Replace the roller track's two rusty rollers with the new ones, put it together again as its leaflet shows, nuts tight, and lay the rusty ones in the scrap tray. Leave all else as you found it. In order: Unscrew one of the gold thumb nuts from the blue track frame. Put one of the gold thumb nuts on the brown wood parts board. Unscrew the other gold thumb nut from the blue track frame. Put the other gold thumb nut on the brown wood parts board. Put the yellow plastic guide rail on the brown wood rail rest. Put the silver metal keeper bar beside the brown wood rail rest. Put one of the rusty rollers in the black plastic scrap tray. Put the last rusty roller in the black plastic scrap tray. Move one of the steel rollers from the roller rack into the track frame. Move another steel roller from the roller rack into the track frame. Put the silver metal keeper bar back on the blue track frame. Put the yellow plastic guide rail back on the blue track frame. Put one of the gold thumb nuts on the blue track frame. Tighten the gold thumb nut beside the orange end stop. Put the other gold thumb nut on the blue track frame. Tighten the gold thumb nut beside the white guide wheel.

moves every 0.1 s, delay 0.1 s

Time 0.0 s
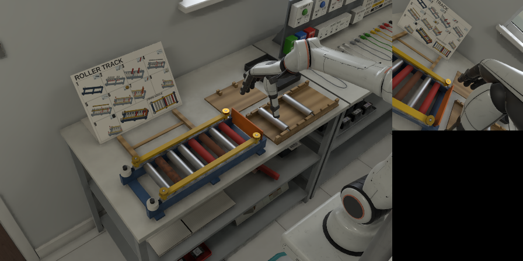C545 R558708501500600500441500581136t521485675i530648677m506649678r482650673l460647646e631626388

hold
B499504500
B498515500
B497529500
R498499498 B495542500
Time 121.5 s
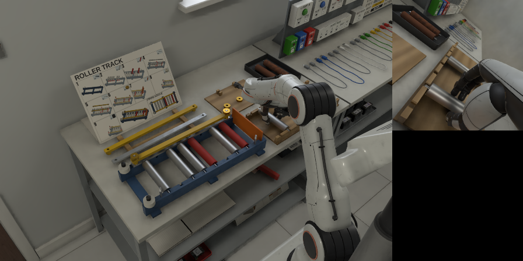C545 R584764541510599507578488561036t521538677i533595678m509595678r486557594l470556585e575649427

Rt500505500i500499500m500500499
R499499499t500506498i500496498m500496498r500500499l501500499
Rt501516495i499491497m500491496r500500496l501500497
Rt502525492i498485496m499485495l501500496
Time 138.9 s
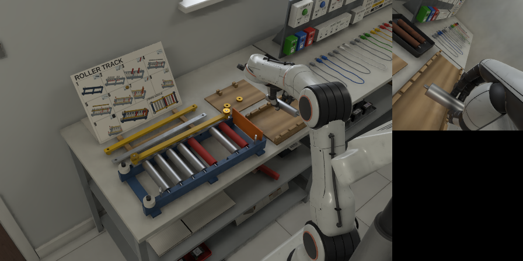C545 R586736530517599501578486561026t521543676i534590678m509590677r485560579l469559572e578639414

R449498462494501497500
R447500465493501497500
R446500466493501497500
R445500466493501497500
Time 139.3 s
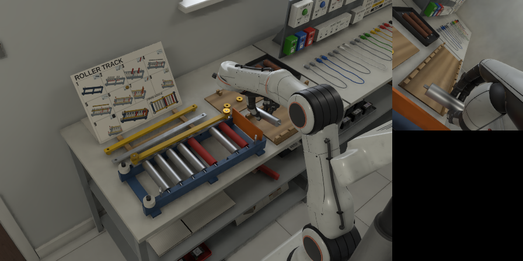C545 R564735514522597494578486561026t521543676i534590678m509590677r485560579l469559572e571637408

R445502467493501498500
R445505469494500498500
R445510472494500497500
R447519475494501497500
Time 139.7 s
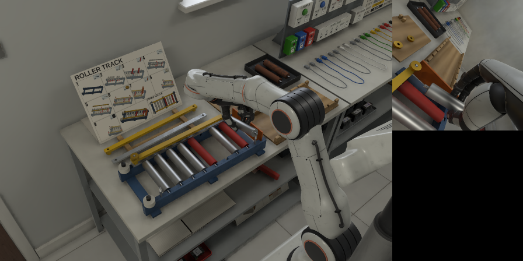C545 R541736500527595486578487561026t521543676i534590678m509590677r485560579l469559572e560640407

R451525480495501498500
R464525486496501499500
R477521492497500500500
R489512497
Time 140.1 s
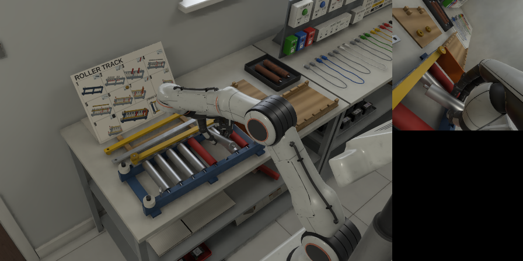C545 R522746492531593481578487561026t521543676i534590678m509590677r485560579l469559572e547649411

hold
hold
hold
hold
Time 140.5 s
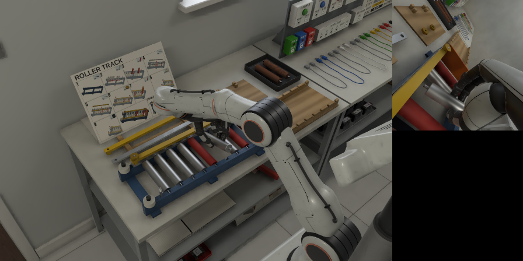C545 R520748492530593480578488561026t521543676i534590678m509590677r485560579l469559572e545651412

hold
R501499500
R502499500
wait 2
R501499500
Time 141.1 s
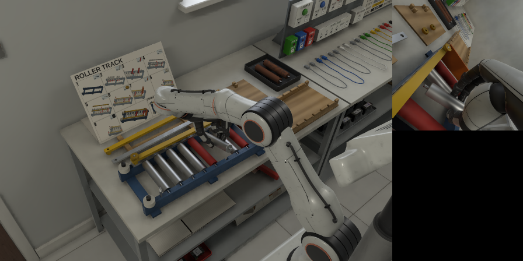C545 R521748492530593480578488562026t521543676i534590678m509590677r485560579l469559572e545651412

hold
R500501502
R497504505
R496506506
R497504505
R498501503500500500500
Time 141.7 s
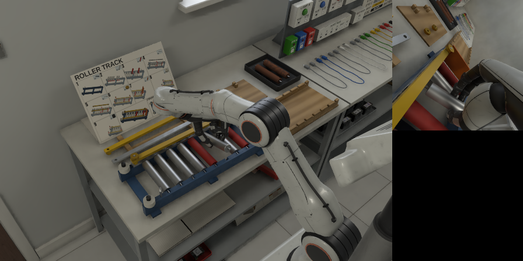C545 R519750494530593480578488562026t521543676i534590678m509590677r485560579l469559572e544653414

R498499503
R498499503
R499499502501500501500
R499499501
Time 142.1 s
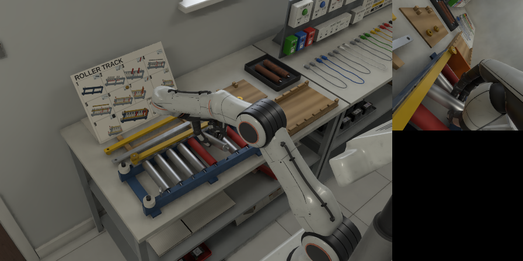C545 R518751496530593479578488562026t521543676i534590678m509590677r485560579l469559572e543655415

R500499500501500501500
hold
hold
hold
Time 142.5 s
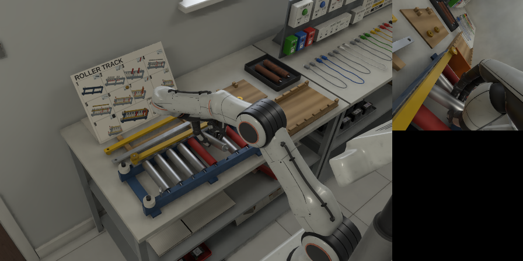C545 R518751496529594481578488561026t521543676i534590678m509590677r485560579l469559572e543655415

R501501500503500502500
R501504500507500505500
R501506498509500506500
R501506497509500507500
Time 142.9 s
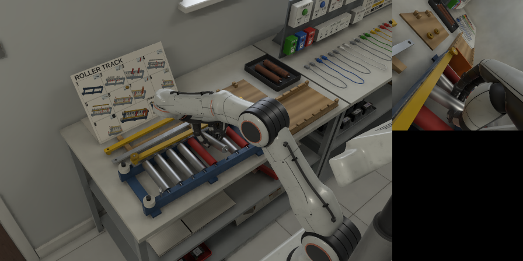C545 R518753497525596487579488561026t521543676i534590678m509590677r485560579l469559572e544653414

R501505498508500506500
R501503498506500505500
R501503498505500504500
R501502498505500503500
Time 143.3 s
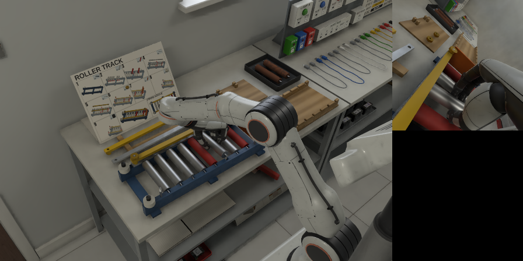C545 R517756496517599497580488559026t521543676i533590678m509590677r485560579l469559572e547648410

R501502498504500503500
R502502498503500503500
R502503498503500502500
R501504498503500502500t502521494i498489497m500491497
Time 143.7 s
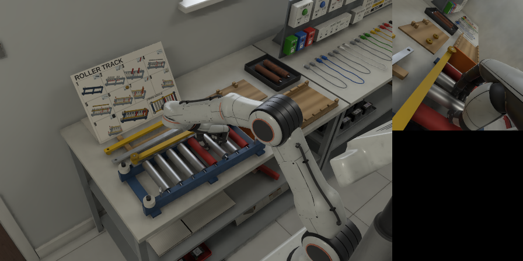C545 R518757496512599503580488558025t521543676i533590678m509590677r485560579l469559572e549645408

Rt501507498i499496499m500497499
Rt500499500i500501500m500501500
Rt500498500i500501500m500501500
Rt500497500i500501500m500501500
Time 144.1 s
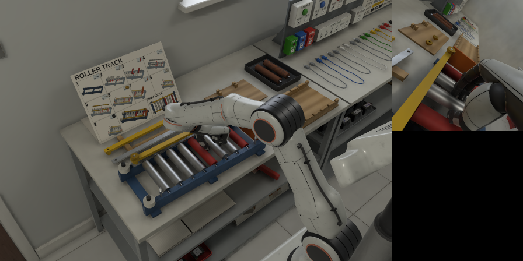C545 R518757496511599506581488558027t521543676i533592678m509592678r485560579l469559572e550644407

Rt500496500i500501499m500502499
Rt501495500i500502499m500503499
Rt501493501m500503500
Rt501492501
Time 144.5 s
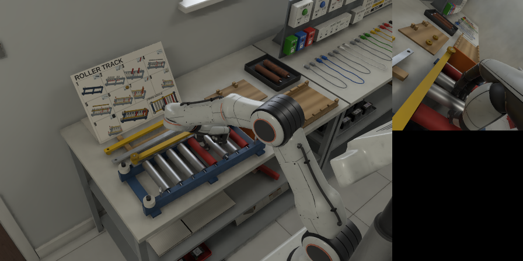C545 R518757496511599506581488558029t521544675i533594678m509593676r485560579l469559572e550644407

R501501499
R501498499t501490501
R501494498t501490502m500503502
R501491498t501490502
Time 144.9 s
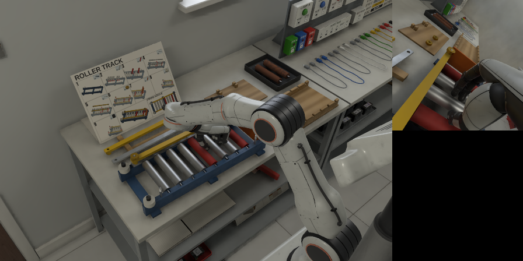C545 R518756496511599506581488558033t521541675i533595677m509595677r485560579l469559572e550644407

R501488498m500499500
R501488498
R501492499m500498499
Rt500503500m500499500r500498503l500499502
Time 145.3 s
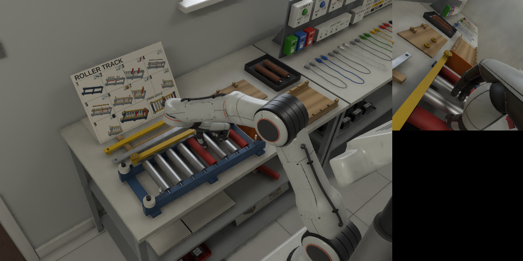C545 R518752496511599506581488558041t522533677i533595677m509595678r485560579l469559572e551642405

Rt500505499r500497509l501497508
Rm500501500r500500507l500499506
R499497500500498500500t499504500i500499501m500499501r500499511l501498509
R491488504500491500500t500503500i500501500m500499500r500499507
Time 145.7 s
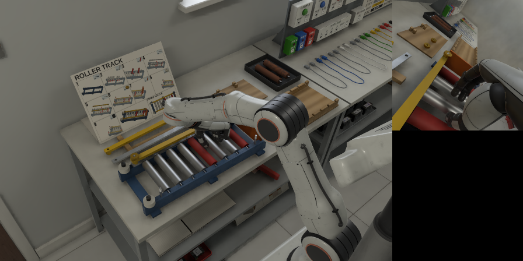C545 R518752496511599505580488558036t522537676i533595677m509595677r486559587l469557579e552642405

R481479508499482501500t500511497i500496499m500494498r500499502l501499502
R468474514498469502500t500503499i500498499m500498499r500500501l501500501
R458475519498459503500t501510498i500494499m500495499r500500498l501500499
R453483520498454503500t500495502i500501501m500502501r500500502l501500502
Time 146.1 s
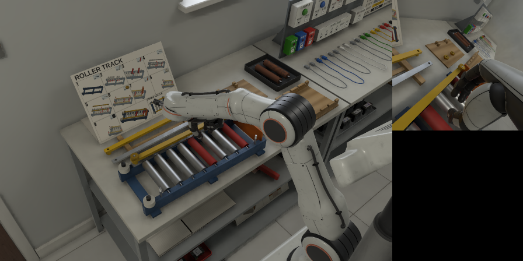C545 R507744501508600506555491583026t522544675i533592677m509591677r486557593l470555583e554640402

R453493519497455503500t500502500i500499500m500499500r501500500l501500500
R457502517498460503500t499493502i500503501m500504501r500500502l500500501
R461508516498464503500
R466513514498468503500
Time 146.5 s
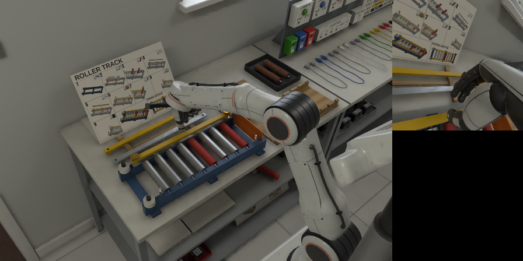C545 R486742509504600504495497600028t522542676i533592678m509592677r486557594l470555584e556639403

R472515512499473504500t500499500
R476518510499477503500
R478520510499479503500
R479521510499481502500
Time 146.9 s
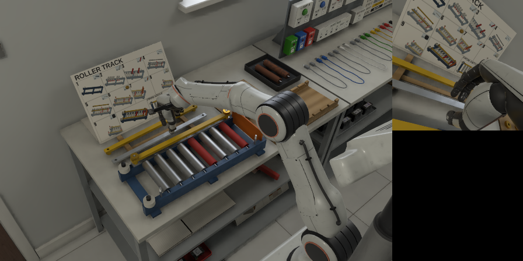C545 R473750513502600501456500590032t521540677i533593678m509593678r486557594l470555584e553645410

R483521509500484502500
R488516506500489502500
hold
hold
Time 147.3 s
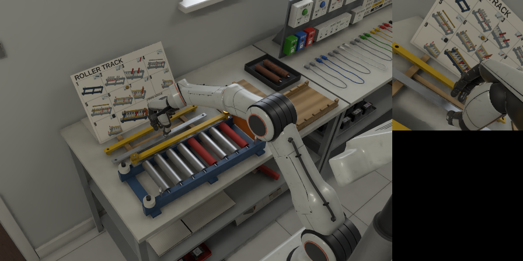C545 R467758517501600500439501579032t521540677i533593678m509593678r486557594l470555584e549652418

hold
R501502499500500501500
R500513499500500501500
R500523499
